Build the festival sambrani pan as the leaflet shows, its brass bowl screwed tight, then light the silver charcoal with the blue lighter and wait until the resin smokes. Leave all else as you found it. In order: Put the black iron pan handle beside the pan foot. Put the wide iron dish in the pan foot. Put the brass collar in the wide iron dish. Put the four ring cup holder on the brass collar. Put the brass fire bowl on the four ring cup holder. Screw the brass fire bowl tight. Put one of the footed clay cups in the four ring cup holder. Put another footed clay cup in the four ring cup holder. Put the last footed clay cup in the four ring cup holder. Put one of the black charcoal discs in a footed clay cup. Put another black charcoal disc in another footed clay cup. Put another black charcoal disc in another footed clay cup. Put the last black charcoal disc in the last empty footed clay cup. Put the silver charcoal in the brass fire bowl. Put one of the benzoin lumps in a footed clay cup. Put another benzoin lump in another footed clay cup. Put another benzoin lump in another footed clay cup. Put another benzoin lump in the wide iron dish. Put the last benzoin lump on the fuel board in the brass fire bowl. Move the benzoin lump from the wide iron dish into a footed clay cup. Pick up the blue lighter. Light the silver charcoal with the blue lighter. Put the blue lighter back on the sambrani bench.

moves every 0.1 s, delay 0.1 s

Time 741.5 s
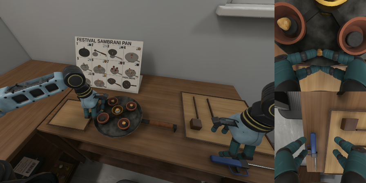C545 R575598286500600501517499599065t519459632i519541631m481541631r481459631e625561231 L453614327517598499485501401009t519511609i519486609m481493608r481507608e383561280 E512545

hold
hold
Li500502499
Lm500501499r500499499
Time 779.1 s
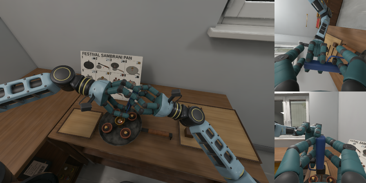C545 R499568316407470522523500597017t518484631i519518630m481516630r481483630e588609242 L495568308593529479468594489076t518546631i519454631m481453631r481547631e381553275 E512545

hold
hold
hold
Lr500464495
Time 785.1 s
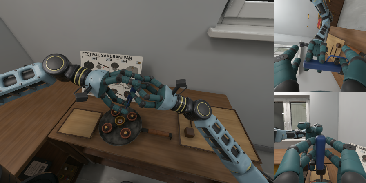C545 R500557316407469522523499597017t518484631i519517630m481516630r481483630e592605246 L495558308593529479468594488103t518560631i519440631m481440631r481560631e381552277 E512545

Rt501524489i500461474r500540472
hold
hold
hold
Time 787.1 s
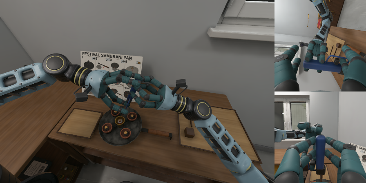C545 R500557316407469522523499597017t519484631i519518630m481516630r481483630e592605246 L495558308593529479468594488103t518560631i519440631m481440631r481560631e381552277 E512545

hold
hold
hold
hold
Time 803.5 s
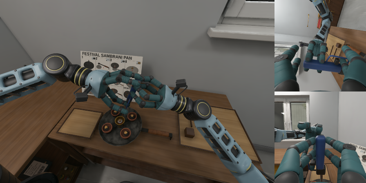C545 R500557316407469522523499597017t518484631i519517630m481516630r481483630e592605246 L495558308593529479468594488103t518560631i519440631m481440631r481560631e381552277 E512545

hold
hold
hold
hold
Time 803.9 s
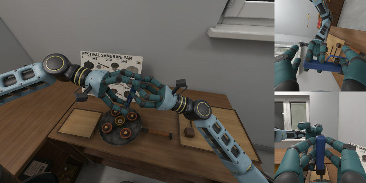C545 R500557316407469522523499597017t518484631i519517630m481516630r481483630e592605246 L495558308593529479468594488103t518560631i519440631m481440631r481560631e381552277 E512545

hold
hold
hold
hold
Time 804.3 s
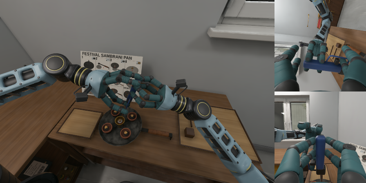C545 R500557316407469522523499597017t518484631i519517630m481516630r481483630e592605246 L495558308593529479468594488103t518560631i519440631m481440631r481560631e381552277 E512545

hold
hold
hold
hold
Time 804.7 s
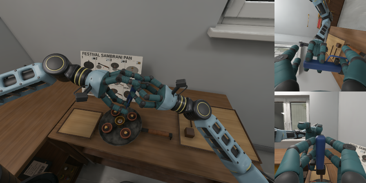C545 R500557316407469522523499597017t518484631i519517630m481516630r481483630e592605246 L495558308593529479468594488103t518560631i519440631m481440631r481560631e381552277 E512545

hold
hold
hold
hold
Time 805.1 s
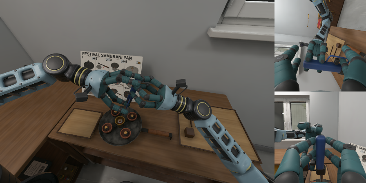C545 R500557316407469522523499597017t518484631i519517630m481516630r481483630e592605246 L495558308593529479468594488103t518560631i519440631m481440631r481560631e381552277 E512545

hold
hold
hold
hold
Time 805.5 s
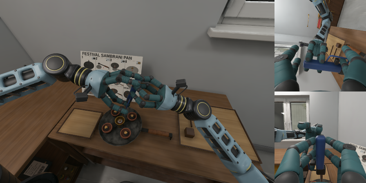C545 R500557316407469522523499597017t518484631i519517630m481516630r481483630e592605246 L495558308593529479468594488103t518560631i519440631m481440631r481560631e381552277 E512545

hold
hold
hold
hold
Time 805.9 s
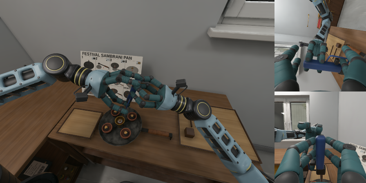C545 R500557316407469522523499597017t518484631i519517630m481516630r481483630e592605246 L495558308593529479468594488103t518560631i519440631m481440631r481560631e381552277 E512545

hold
hold
hold
hold
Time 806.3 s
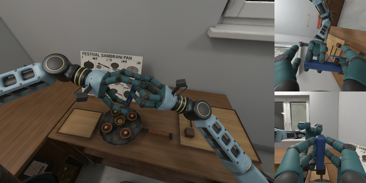C545 R500557316407469522523499597017t518484631i519517630m481516630r481483630e592605246 L495558308593529479468594488103t518560631i519440631m481440631r481560631e381552277 E512545

hold
hold
hold
hold
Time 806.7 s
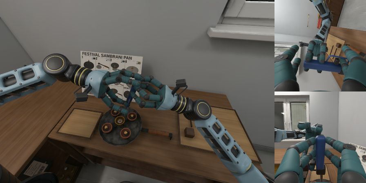C545 R500557316407469522523499597017t518484631i519517630m481516630r481483630e592605246 L495558308593529479468594488103t518560631i519440631m481440631r481560631e381552277 E512545

hold
hold
hold
Rt501524489i499461475m499460471r499540470
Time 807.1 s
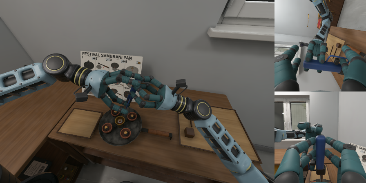C545 R500557316407469522523499597017t518484631i519517630m481516630r481483630e592605246 L495558308593529479468594488103t518560631i519440631m481440631r481560631e381552277 E512545

hold
hold
hold
hold
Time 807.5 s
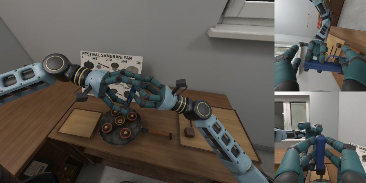C545 R500557316407469522523499597017t519484631i519518630m481516630r481483630e592605246 L495558308593529479468594488103t518560631i519440631m481440631r481560631e381552277 E512545

hold
hold
hold
hold
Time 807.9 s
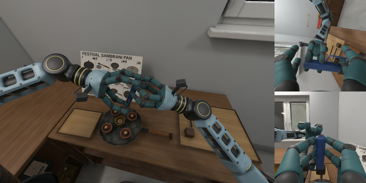C545 R500557316407469522523499597017t519484631i519518630m481516630r481483630e592605246 L495558308593529479468594488103t518560631i519440631m481440631r481560631e381552277 E512545

hold
hold
hold
hold
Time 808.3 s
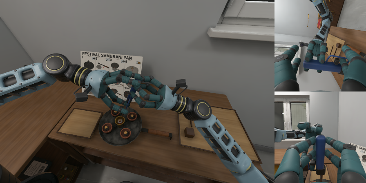C545 R500557316407469522523499597017t519484631i519518630m481516630r481483630e592605246 L495558308593529479468594488103t518560631i519440631m481440631r481560631e381552277 E512545

hold
hold
hold
hold
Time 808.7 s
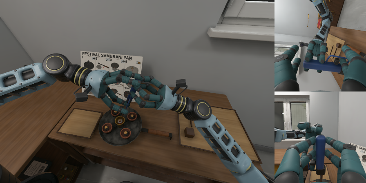C545 R500557316407469522523499597017t519484631i519518630m481516630r481483630e592605246 L495558308593529479468594488103t518560631i519440631m481440631r481560631e381552277 E512545

hold
hold
hold
hold
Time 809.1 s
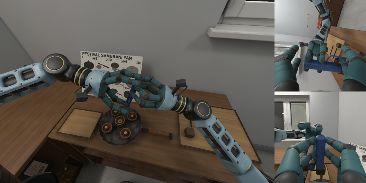C545 R500557316407469522523499597017t519484631i519518630m481516630r481483630e592605246 L495558308593529479468594488103t518560631i519440631m481440631r481560631e381552277 E512545

hold
hold
hold
hold
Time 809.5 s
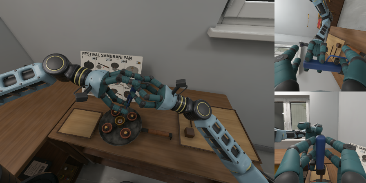C545 R500557316407469522523499597017t519484631i519518630m481516630r481483630e592605246 L495558308593529479468594488103t518560631i519440631m481440631r481560631e381552277 E512545

hold
hold
hold
hold
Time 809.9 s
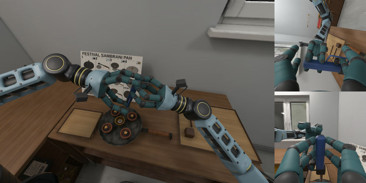C545 R500557316407469522523499597017t519484631i519518630m481516630r481483630e592605246 L495558308593529479468594488103t518560631i519440631m481440631r481560631e381552277 E512545

hold
hold
hold
hold
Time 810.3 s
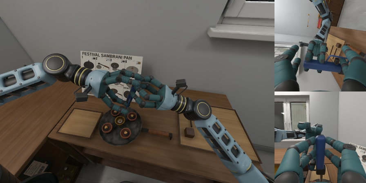C545 R500557316407469522523499597017t519484631i519518630m481516630r481483630e592605246 L495558308593529479468594488103t518560631i519440631m481440631r481560631e381552277 E512545

hold
hold
hold
hold
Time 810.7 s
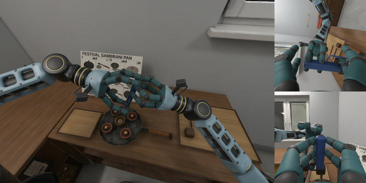C545 R500557316407469522523499597017t519484631i519518630m481516630r481483630e592605246 L495558308593529479468594488103t518560631i519440631m481440631r481560631e381552277 E512545

hold
hold
hold
hold
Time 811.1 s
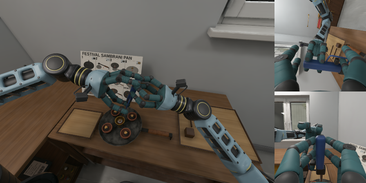C545 R500557316407469522523499597017t519484631i519518630m481516630r481483630e592605246 L495558308593529479468594488103t518560631i519440631m481440631r481560631e381552277 E512545

hold
hold
hold
hold
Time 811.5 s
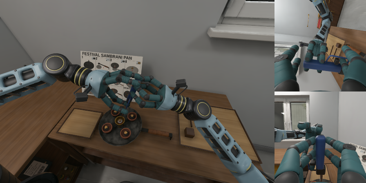C545 R500557316407469522523499597017t519484631i519518630m481516630r481483630e592605246 L495558308593529479468594488103t518560631i519440631m481440631r481560631e381552277 E512545

hold
hold
hold
hold
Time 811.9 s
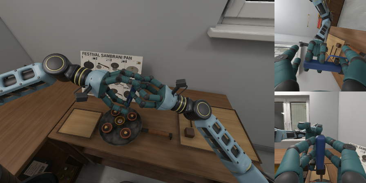C545 R500557316407469522523499597017t519484631i519518630m481516630r481483630e592605246 L495558308593529479468594488103t518560631i519440631m481440631r481560631e381552277 E512545

hold
hold
hold
hold
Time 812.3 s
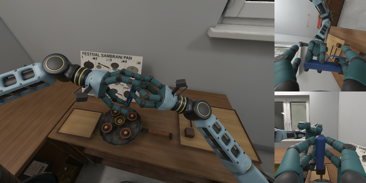C545 R500557316407469522523499597017t519484631i519518630m481516630r481483630e592605246 L495558308593529479468594488103t518560631i519440631m481440631r481560631e381552277 E512545

hold
hold
hold
hold
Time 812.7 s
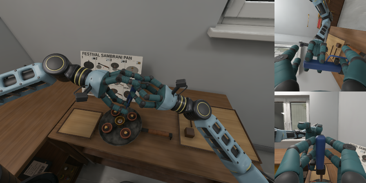C545 R500557316407469522523499597017t519484631i519518630m481516630r481483630e592605246 L495558308593529479468594488103t518560631i519440631m481440631r481560631e381552277 E512545

hold
hold
hold
hold
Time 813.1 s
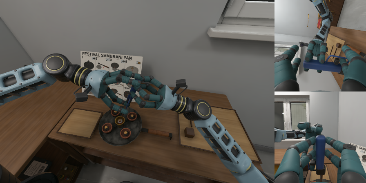C545 R500557316407469522523499597017t519484631i519518630m481516630r481483630e592605246 L495558308593529479468594488103t518560631i519440631m481440631r481560631e381552277 E512545

hold
hold
hold
hold
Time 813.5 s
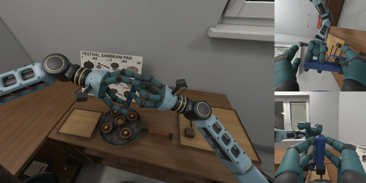C545 R500557316407469522523499597017t519484631i519518630m481516630r481483630e592605246 L495558308593529479468594488103t518560631i519440631m481440631r481560631e381552277 E512545

hold
hold
hold
hold
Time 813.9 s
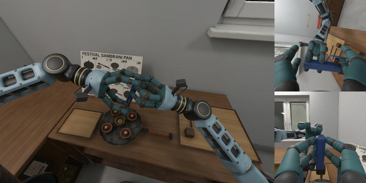C545 R500557316407469522523499597017t519484631i519518630m481516630r481483630e592605246 L495558308593529479468594488103t518560631i519440631m481440631r481560631e381552277 E512545

hold
hold
hold
hold
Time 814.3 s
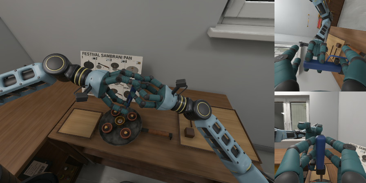C545 R500557316407469522523499597017t519484631i519518630m481516630r481483630e592605246 L495558308593529479468594488103t518560631i519440631m481440631r481560631e381552277 E512545

hold
hold
hold
hold
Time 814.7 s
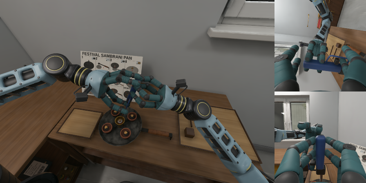C545 R500557316407469522523499597017t519484631i519518630m481516630r481483630e592605246 L495558308593529479468594488103t518560631i519440631m481440631r481560631e381552277 E512545

hold
hold
hold
hold
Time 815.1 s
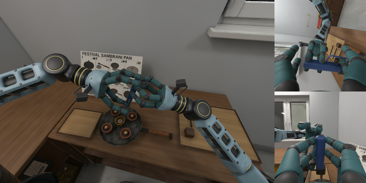C545 R500557316407469522523499597017t519484631i519518630m481516630r481483630e592605246 L495558308593529479468594488103t518560631i519440631m481440631r481560631e381552277 E512545

hold
hold
hold
hold
